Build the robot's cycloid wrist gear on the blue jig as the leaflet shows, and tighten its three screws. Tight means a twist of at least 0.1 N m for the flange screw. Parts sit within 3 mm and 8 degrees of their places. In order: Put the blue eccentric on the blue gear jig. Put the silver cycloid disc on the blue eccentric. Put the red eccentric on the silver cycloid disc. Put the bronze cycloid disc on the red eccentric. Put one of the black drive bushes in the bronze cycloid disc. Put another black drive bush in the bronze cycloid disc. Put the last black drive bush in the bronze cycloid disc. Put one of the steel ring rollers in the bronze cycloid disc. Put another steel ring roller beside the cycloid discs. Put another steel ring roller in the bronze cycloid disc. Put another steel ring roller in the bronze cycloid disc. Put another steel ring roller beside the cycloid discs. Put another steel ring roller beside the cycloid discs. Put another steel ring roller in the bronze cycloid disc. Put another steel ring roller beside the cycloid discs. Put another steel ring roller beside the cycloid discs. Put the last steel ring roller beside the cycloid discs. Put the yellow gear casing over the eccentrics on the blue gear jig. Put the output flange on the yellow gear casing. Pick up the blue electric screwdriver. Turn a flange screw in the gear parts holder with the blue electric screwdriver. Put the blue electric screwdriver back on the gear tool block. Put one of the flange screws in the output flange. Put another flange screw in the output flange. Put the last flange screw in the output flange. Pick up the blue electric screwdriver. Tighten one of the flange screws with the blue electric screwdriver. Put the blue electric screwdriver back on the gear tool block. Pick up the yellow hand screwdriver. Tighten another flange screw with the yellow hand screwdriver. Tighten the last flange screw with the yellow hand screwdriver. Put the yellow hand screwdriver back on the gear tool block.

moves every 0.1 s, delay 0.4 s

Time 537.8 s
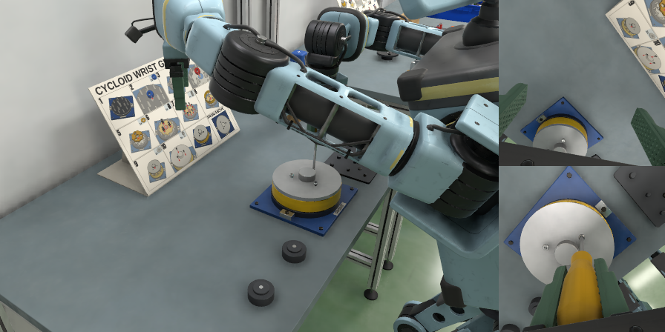C533 R537626485500600498589501546027e581585548 L461599472500600500492500600109e497559406

hold
R500500500
R500499501500500500500
hold
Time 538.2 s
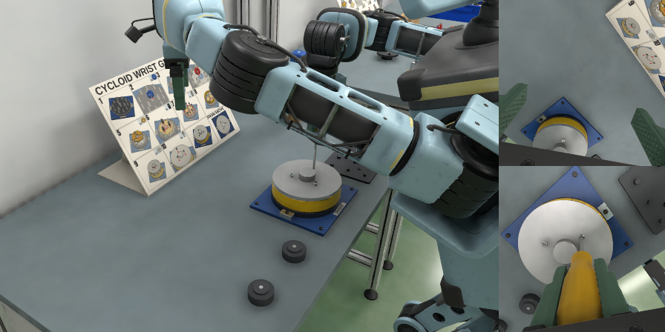C533 R537626485501600499585500552027e580585547 L461599472500600500492500600109e497559406

R501500500
hold
hold
hold
hold
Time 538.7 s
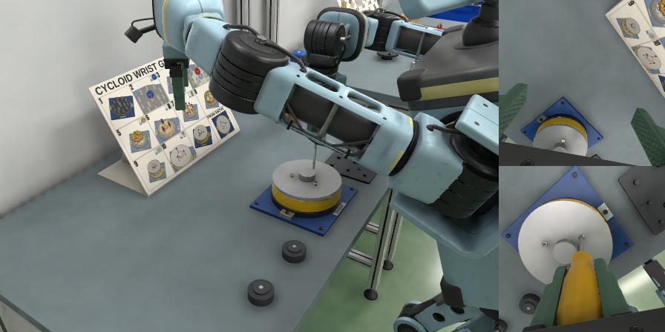C533 R537626485500600499585500552027e581585548 L461599472500600500492500600109e497559406

hold
R500501500
R500502500
hold
R501503500500502500500
R501503500500506500500
R501502500500509500500
R500502500500509499500
R500502500500509499500
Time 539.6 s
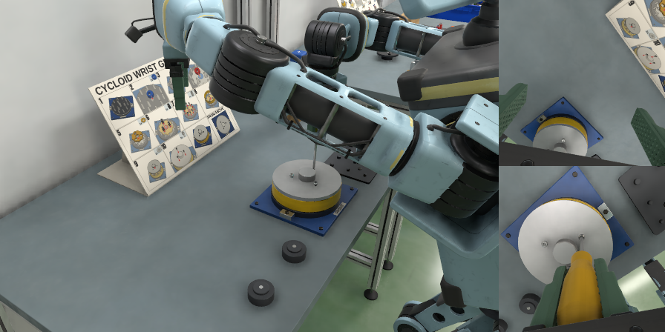C533 R537626485500600499586501552027e581585548 L461599472500600500492500600109e497559406

R499502501500510499500
R501503501500510500500
R501502501500509500500
R501502501500509500500
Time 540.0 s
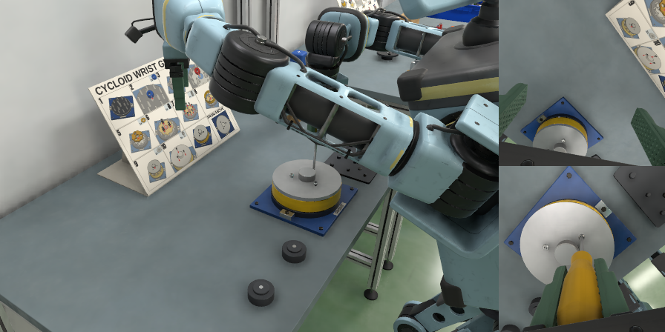C533 R537626485500600499592501540027e581585548 L461599472500600500492500600109e497559406

R499503501500510499500
R499502499501510499500
R501502500501509500500
R500502501500507500500
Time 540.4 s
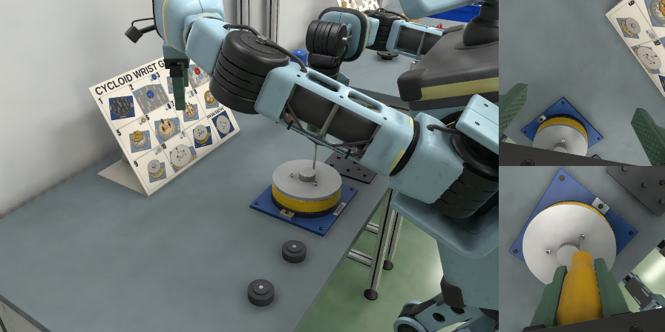C533 R537626485499600498596501527027e581585548 L461599472500600500492500600109e497559406

R500502501
R500501500
hold
R500500500
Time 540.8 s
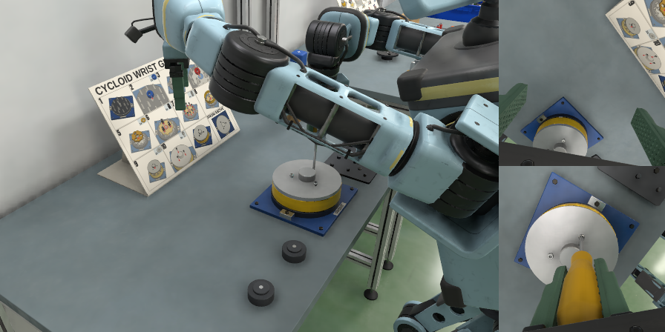C533 R537626485499600498599501514027e581585548 L461599472500600500492500600109e497559406

R500499500
hold
hold
hold
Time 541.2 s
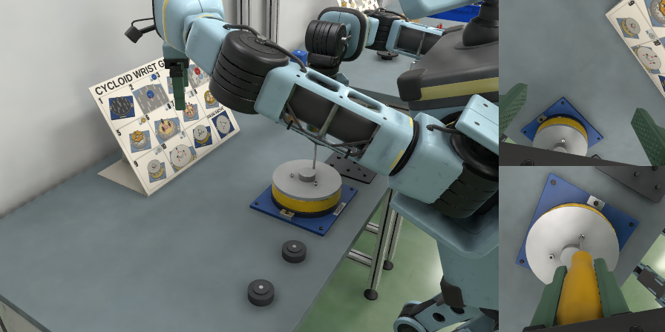C533 R537626485500600498599500514027e581585548 L461599472500600500492500600109e497559406

R501500499
hold
R500500500
hold
R500502500
R500503499
R500503499
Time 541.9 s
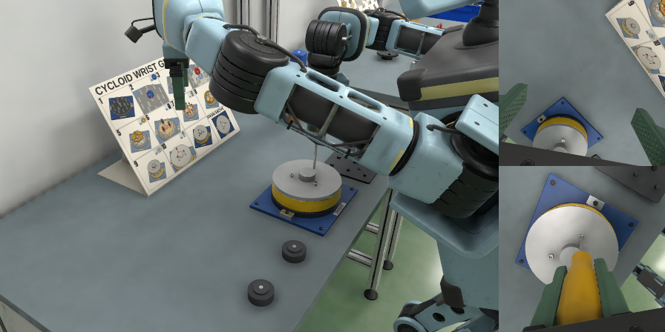C533 R537626485500600498599501514027e581585548 L461599472500600500492500600109e497559406

R501503499500498500500
R501503499500495500500
R499503501499492499500
R499502501499491499500
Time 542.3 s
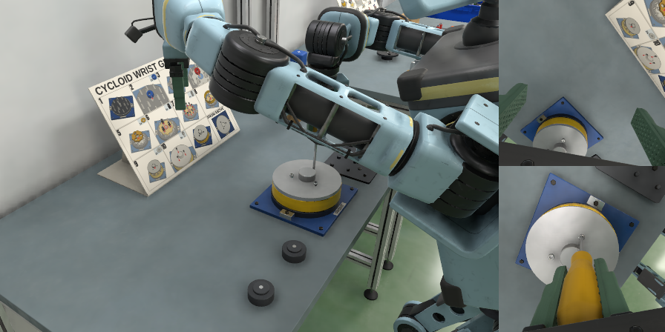C533 R537626485499600499599501513027e581585548 L461599472500600500492500600109e497559406

R500502500500490500500
R500502500500490500500
R500503500500491500500
R501502500500491500500
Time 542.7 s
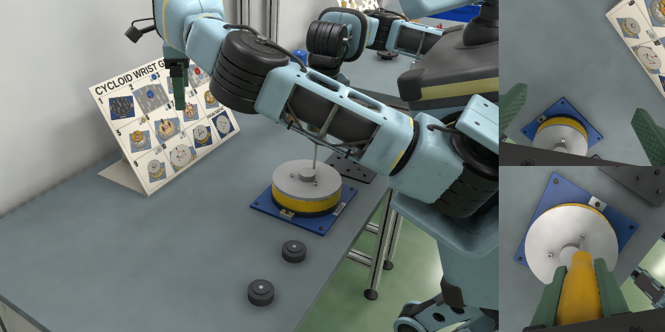C533 R537626485500600498598500522027e581585548 L461599472500600500492500600109e497559406

R501502500500490500500
R499502500500490499500
R499502500500491499500
R501502500500491500500
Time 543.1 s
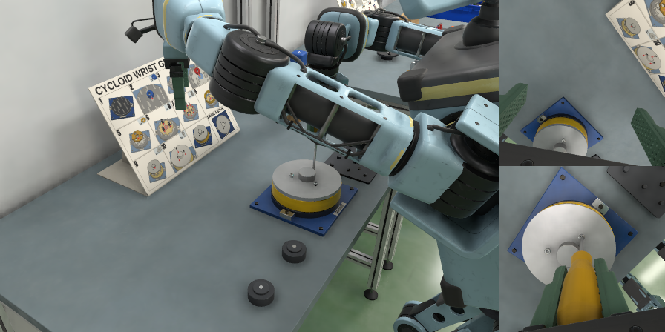C533 R537626485500600499594501535027e581585548 L461599472500600500492500600109e497559406

R500502501499492500500
R500502501
R500501500
R500501500
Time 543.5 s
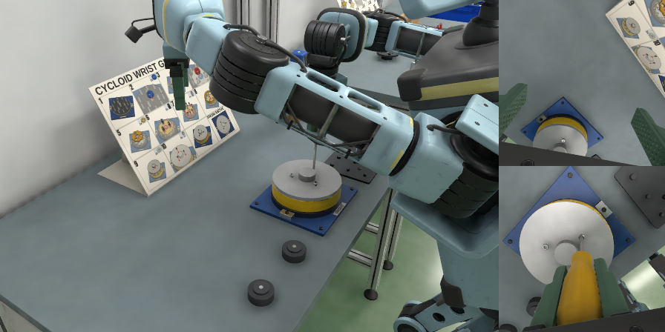C533 R537626485500600499588500548027e580585548 L461599472500600500492500600109e497559406

R500500500
R500500499
hold
R499499498500500500500
R499499498
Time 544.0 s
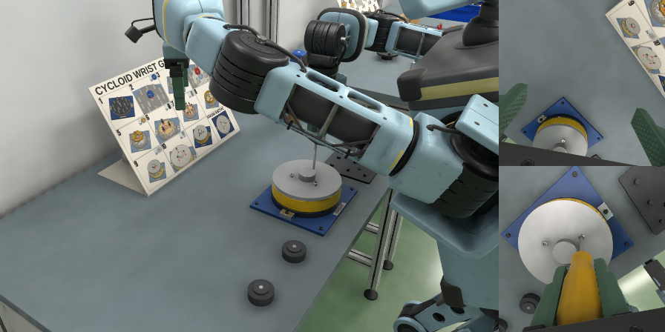C533 R537626485501600498585501552027e581586548 L461599472500600500492500600109e497559406

R499499499
hold
hold
hold
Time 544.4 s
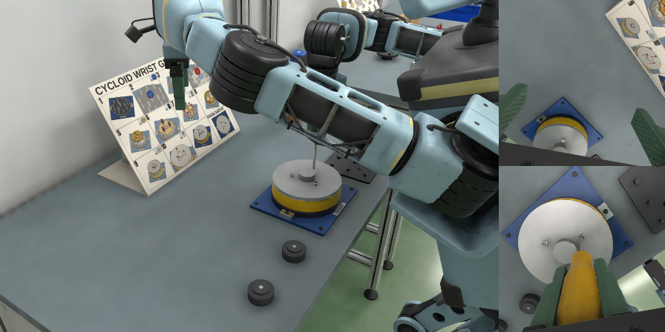C533 R537626484501600499585500552027e580585547 L461599472500600500492500600109e497559406

R500501500
R500502500
R499503499
R500500500500500500500
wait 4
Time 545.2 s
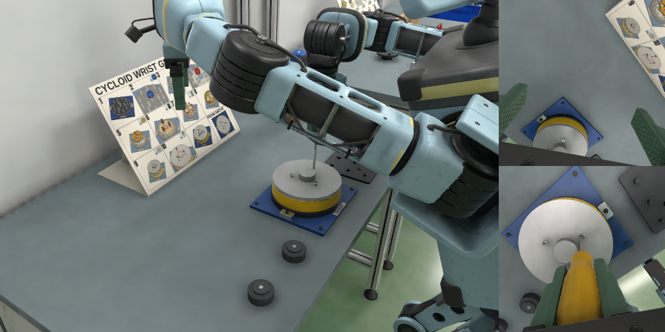C533 R537626484501600499585500552027e580585547 L461599472500600500492500600109e497559406

R500501500
R500504500
R500507500
R500508499
R500508499
R499509499
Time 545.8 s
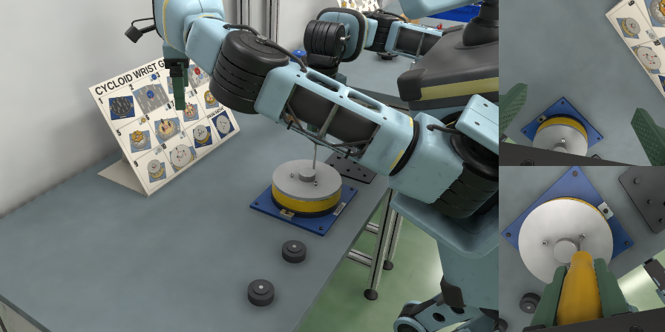C533 R537626484501600499585500552027e580586547 L461599472500600500492500600109e497559406

R500509500499502500500
R500509500499506500500
R500509500499508500500
R499509500499509499500
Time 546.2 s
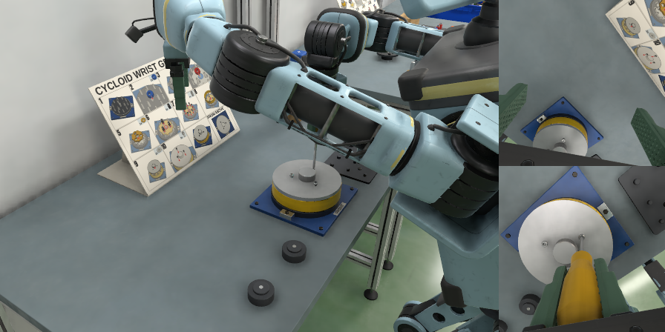C533 R537626484500600499585500552027e580586547 L461599472500600500492500600109e497559406

R499509500499509499500
R499509499500510499500
R500510499500510500500
R500510500499509500500
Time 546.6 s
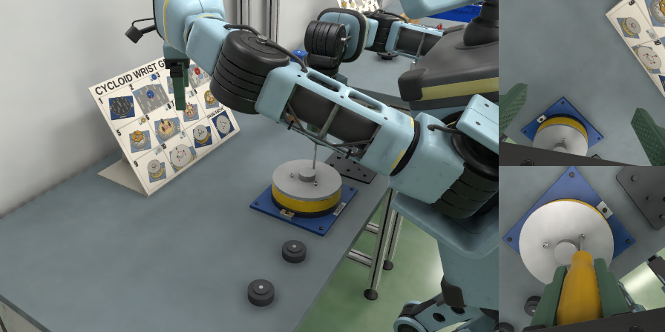C533 R537626485500600499589500545027e580586547 L461599472500600500492500600109e497559406

R500509500499509500500
R498509500499510499500
R498509499500510499500
R500509499500510500500
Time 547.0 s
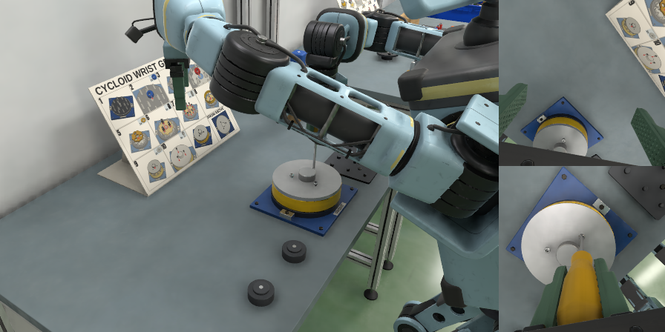C533 R537626484500600499595500532027e580585547 L461599472500600500492500600109e497559406

R501509499500509501500
R499509500499509500500
R498510500499510499500
R499510500499510500500
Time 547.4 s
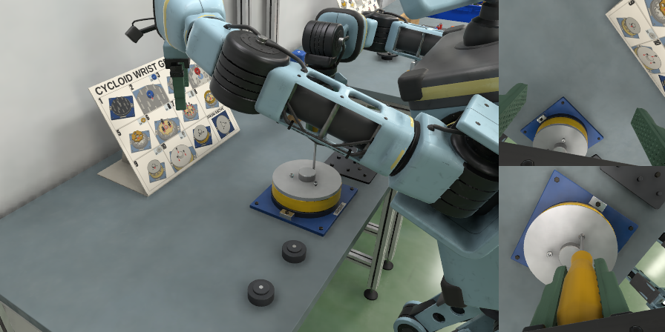C533 R537626484501600499598499518027e580585547 L461599472500600500492500600109e497559406

R499509499500509500500
R499509500500509500500
R500509501499510500500
R499509501499510500500
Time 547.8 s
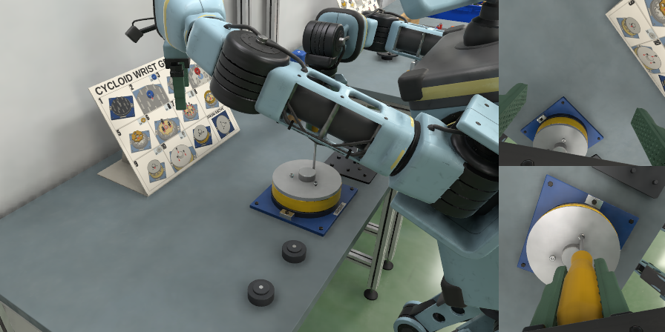C533 R537626484501600499600499504027e580585547 L461599472500600500492500600109e497559406

R499510500500510500500
R500510500500509500500
R500509500500509500500
R500510500500510500500
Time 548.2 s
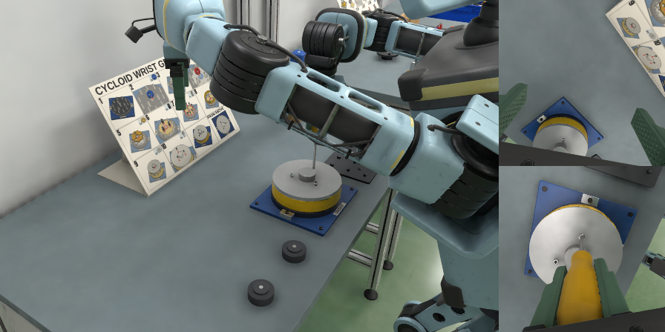C533 R537626484501600498600499490027e580585547 L461599472500600500492500600109e497559406

R500510500500510500500
R500510500500509500500
R500509500500509500500
R500509501499510500500
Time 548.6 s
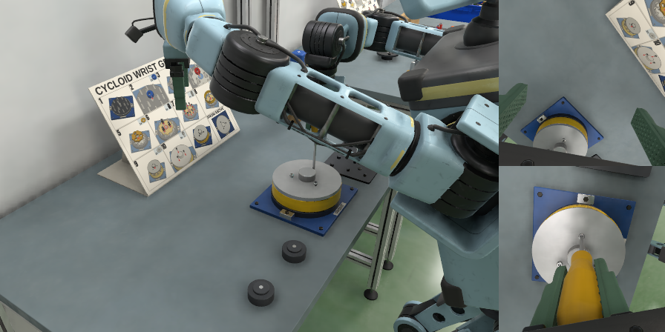C533 R536626484501600499597499477027e580585547 L461599472500600500492500600109e497559406

R498510501499510499500
R499510500500510499500
R500510500500509500500
R500509500500509500500
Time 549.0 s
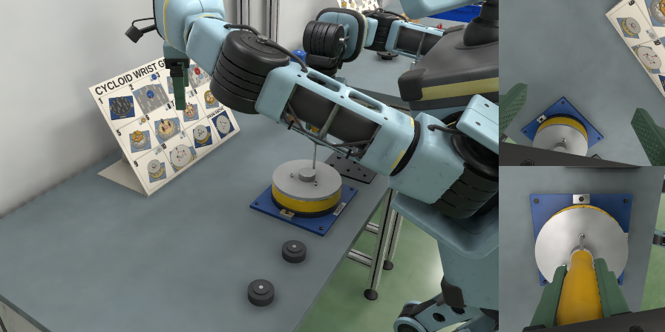C533 R536626484500600499593499464027e580585547 L461599472500600500492500600109e497559406

R500509500500510500500
R500510501500510500500
R500510500500509500500
R499510501500509499500
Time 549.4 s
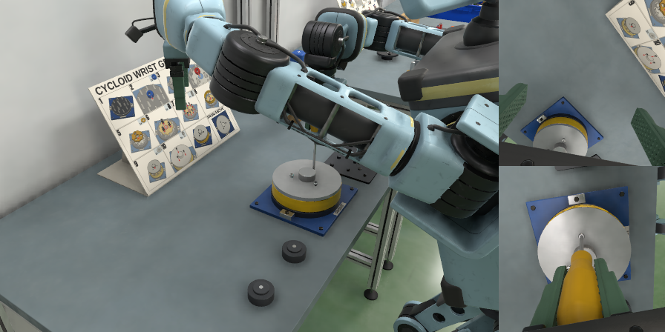C533 R536626484501600499587499451027e580585547 L461599472500600500492500600109e497559406

R499510501500509499500
R500510501500510500500
R500510501500509500500
R500509501500506500500
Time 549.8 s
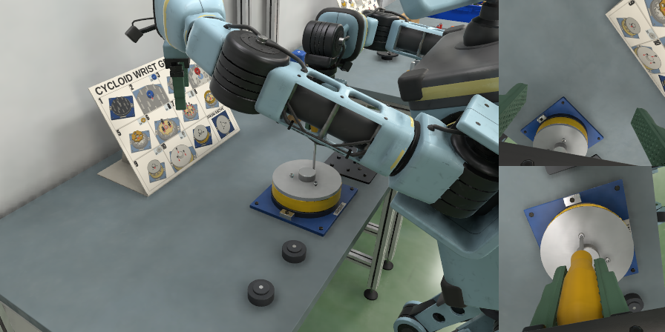C533 R536626484500600499579499439027e580584547 L461599472500600500492500600109e497559406

R501510501500504500500
R501510501500503500500
R499510501500503499500
R500510501500503499500
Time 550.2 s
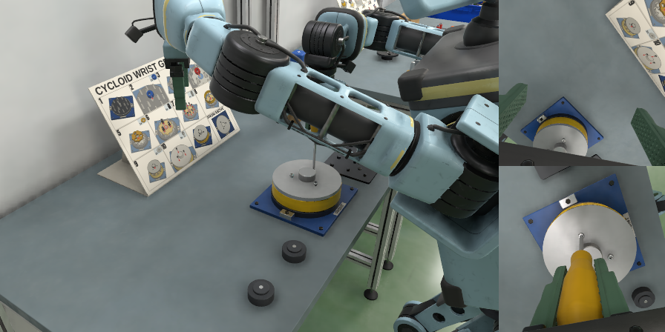C533 R536626484501600498571499430027e580584547 L461599472500600500492500600109e497559406

R499510501500505499500
R501510501500507500500
R501510500501507500500
hold
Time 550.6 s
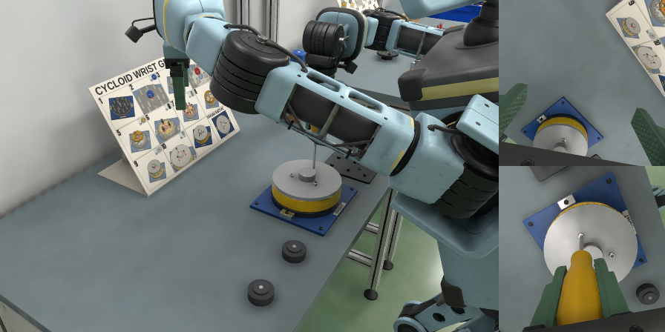C533 R536626485501600498568498426027e580584547 L461599472500600500492500600109e497559406

R500510501500501499500
hold
R500510501
hold
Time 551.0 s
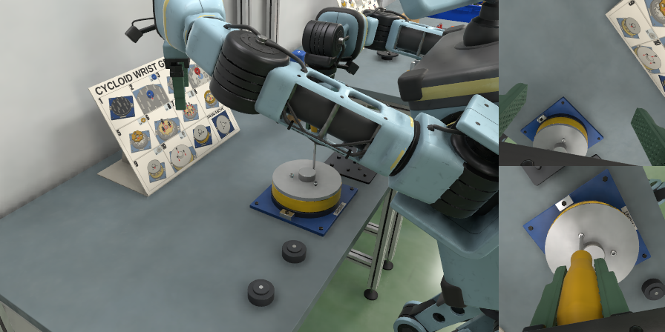C533 R536626484500600499561499421027e580584547 L461599472500600500492500600109e497559406

R501509501
hold
R501509502
R502509502
R502509502
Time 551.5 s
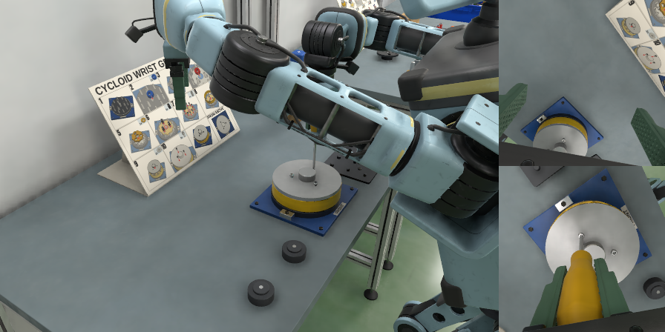C533 R536626485500600498561499421027e580584547 L461599472500600500492500600109e497559406

R502509502
R502509502
R502509502501503499500
R501509502501507498500
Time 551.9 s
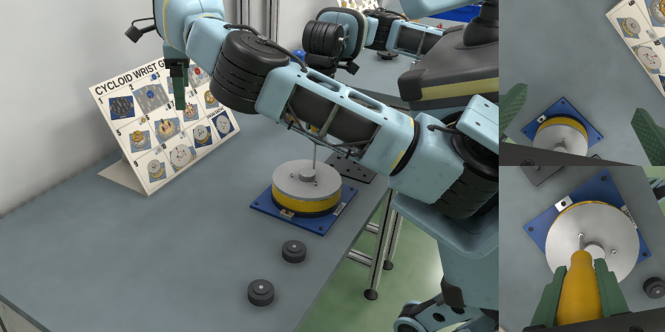C533 R536626485500600498561499421027e581585548 L461599472500600500492500600109e497559406

R501509502501510498500
R501510502501512498500
R502509501501512499500
R502509501501512499500
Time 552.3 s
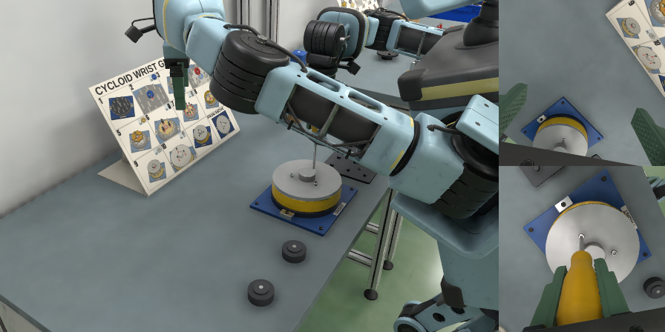C533 R536626485499600498558499419027e581585548 L461599472500600500492500600109e497559406

R501509501501512498500
R501509501501511498500
R500509501501512498500
R500510500501512498500
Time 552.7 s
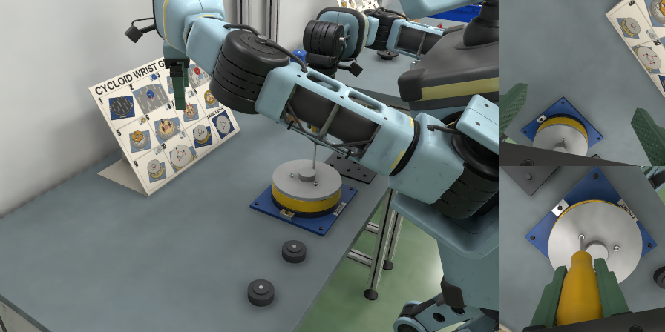C533 R537626485499600498544498410027e581584548 L461599472500600500492500600109e497559406

R502509500501512499500
R502509501500512499500
R500509501500512498500
R501509501500512498500
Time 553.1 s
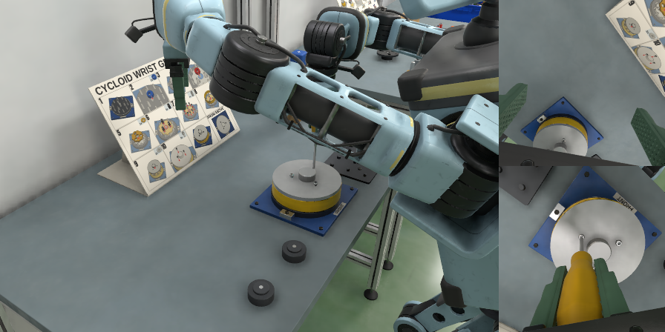C533 R536626485500600498528498404027e581584548 L461599472500600500492500600109e497559406

R502509500501512499500
R502509501500511499500
R500509501500511498500
R500509501500512498500
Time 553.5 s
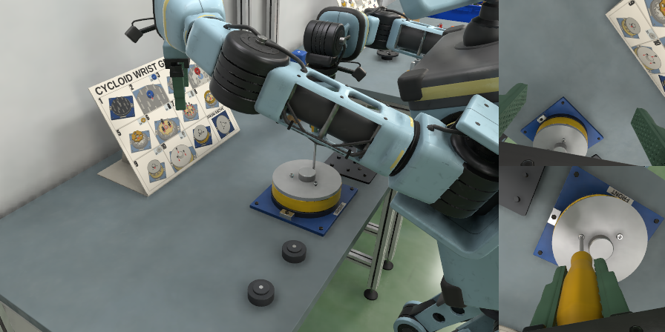C533 R536626485500600498511498401027e581584548 L461599472500600500492500600109e497559406

R501509500501512499500
R501509499501512499500
R501509500500510499500
R501509500500507499500
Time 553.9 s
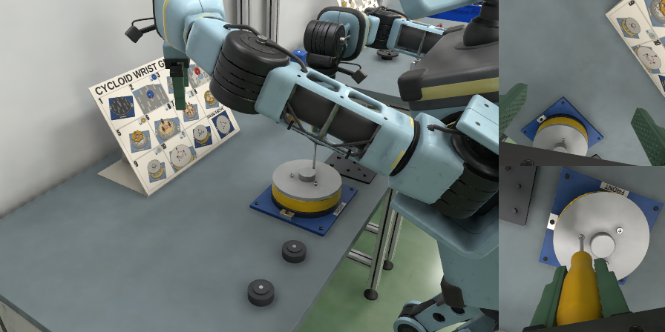C533 R536626485500600498494498400027e581584548 L461599472500600500492500600109e497559406

R501510500500505499500
R501509500500504499500
R501509500500504499500
R500509500500504498500
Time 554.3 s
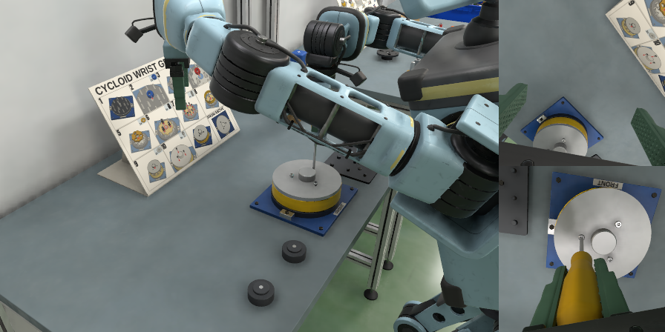C533 R537626485500600499478499402027e581583548 L461599472500600500492500600109e497559406

R500509500500506498500
R501509500500509499500
R501509500500511499500
R501509500500512499500
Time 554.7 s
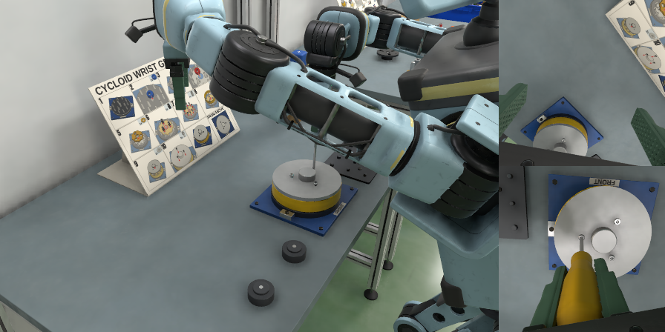C533 R537626485500600499472499404027e581583548 L461599472500600500492500600109e497559406

R501509500500512499500
R501509500500511499500
R501509500500511499500
R501509499500512499500
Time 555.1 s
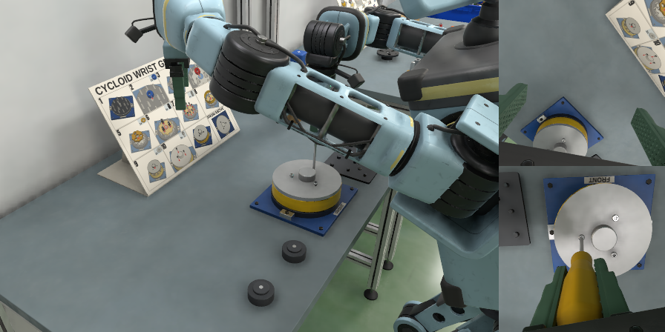C533 R537626485500600499459499409027e581583548 L461599472500600500492500600109e497559406

R501509501499512499500
R500509501499512498500
R500509499500512498500
R501509499500512499500
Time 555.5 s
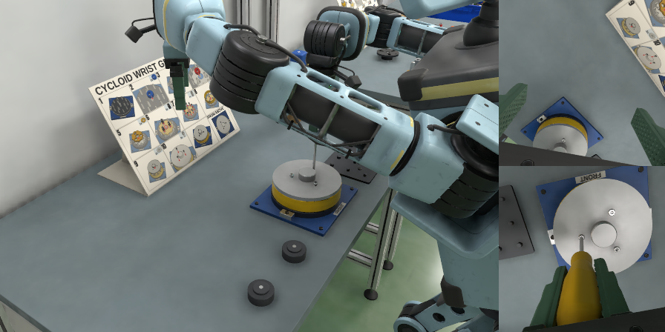C533 R537626485500600499444499417027e581583548 L461599472500600500492500600109e497559406

R501509499500512499500
R501509499500512499500
R500509499500511499500
R500509501499511499500
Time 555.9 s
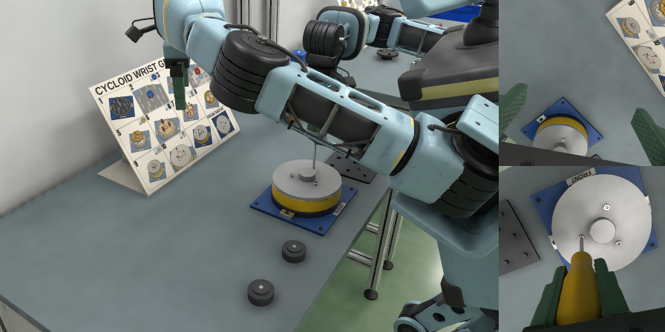C533 R537626485500600499431500428027e581582548 L461599472500600500492500600109e497559406

R500509500499512499500
R500509499500512499500
R500509499500509499500
hold
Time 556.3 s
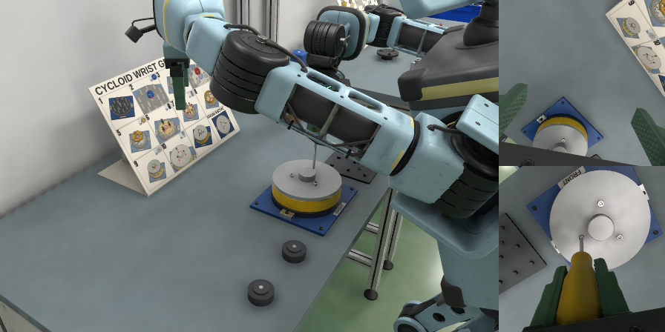C533 R537626485500600499419500441027e581582548 L461599472500600500492500600109e497559406

hold
hold
R501509500499503500500
R501509501499507500500
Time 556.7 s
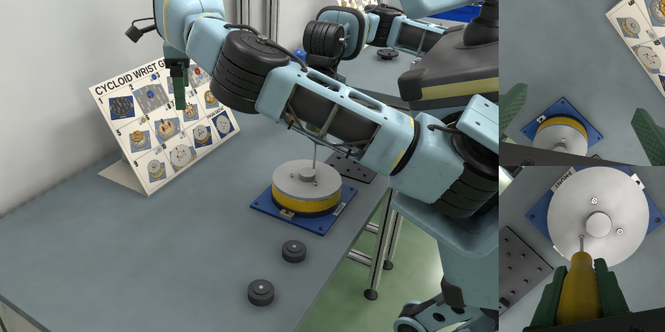C533 R537626485501600499412500453027e581582548 L461599472500600500492500600109e497559406

R500509499500510499500
R500509499500511499500
R500509499500510499500
R500509501499510499500
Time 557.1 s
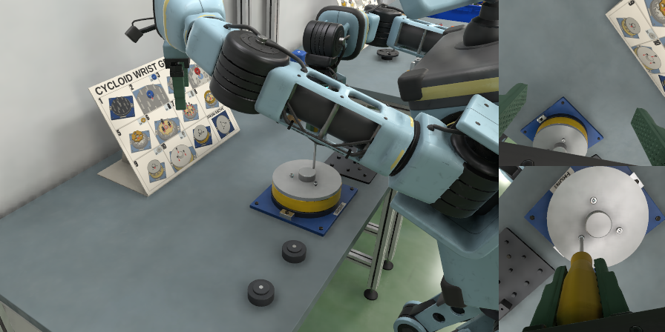C533 R537626486500600499410500456027e581582548 L461599472500600500492500600109e497559406

R500509501499511499500
R501509499500511500500
R501509500500511500500
R499509499500511499500
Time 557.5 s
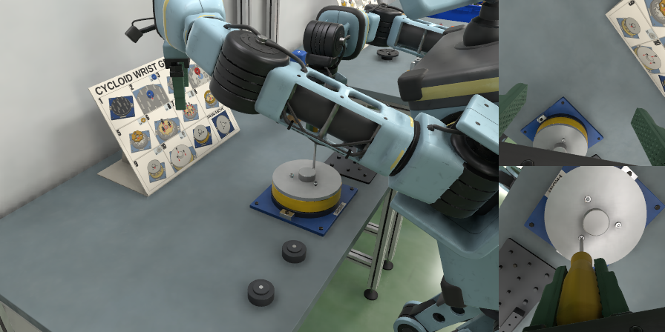C533 R537626485501600499405500470027e581582548 L461599472500600500492500600109e497559406

R499509499500511499500
R500509499500510500500
R500509500499510500500
R500509500499511500500
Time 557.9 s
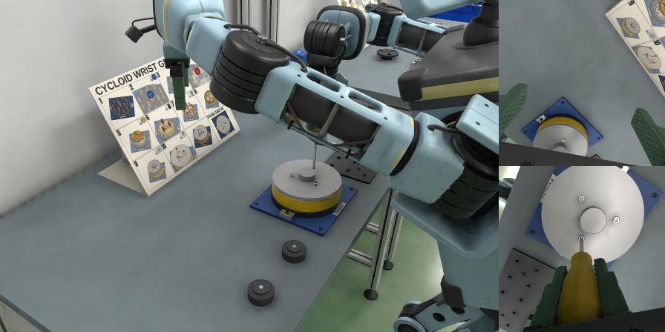C533 R537626486500600499401500486027e581581548 L461599472500600500492500600109e497559406

R500509499500511500500
R499509499500510499500
R499509501499510499500
R500509500499511500500
